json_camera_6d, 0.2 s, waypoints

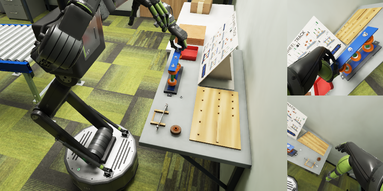R 14 -235 739, 3 74 67, 96 16 -22, 96, tips 15 -12 123, 21 106 124, 4 106 125, -13 107 122, -28 104 102. L 191 -251 1247, 4 75 66, -86 -31 41, 2, tips 18 -35 106, 19 -58 108, 7 -45 62, -10 -43 56, -22 -41 51. Base. Camera 1599, -3 -75 -67
{"right": {"position": [0.014, -0.235, 0.739], "rotation": [0.274, -0.647, 0.711, 0.961, 0.161, -0.223], "gripper": 0.096, "thumb": [0.015, -0.012, 0.123], "index": [0.021, 0.106, 0.124], "middle": [0.004, 0.106, 0.125], "ring": [-0.013, 0.107, 0.122], "little": [-0.028, 0.104, 0.102]}, "left": {"position": [0.191, -0.251, 1.247], "rotation": [-0.509, 0.586, -0.630, -0.860, -0.308, 0.408], "gripper": 0.002, "thumb": [0.018, -0.035, 0.106], "index": [0.019, -0.058, 0.108], "middle": [0.007, -0.045, 0.062], "ring": [-0.010, -0.043, 0.056], "little": [-0.022, -0.041, 0.051]}, "base": [0.000, 0.000, 0.000]}

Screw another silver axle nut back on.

{"right": {"position": [0.014, -0.235, 0.739], "rotation": [0.274, -0.647, 0.711, 0.961, 0.161, -0.223], "gripper": 0.096, "thumb": [0.015, -0.012, 0.123], "index": [0.021, 0.106, 0.124], "middle": [0.004, 0.106, 0.125], "ring": [-0.013, 0.107, 0.122], "little": [-0.028, 0.104, 0.102]}, "left": {"position": [0.191, -0.251, 1.247], "rotation": [-0.509, 0.586, -0.631, -0.860, -0.308, 0.407], "gripper": 0.003, "thumb": [0.018, -0.033, 0.106], "index": [0.018, -0.060, 0.108], "middle": [0.007, -0.045, 0.062], "ring": [-0.010, -0.043, 0.056], "little": [-0.022, -0.041, 0.051]}, "base": [0.000, 0.000, 0.000]}
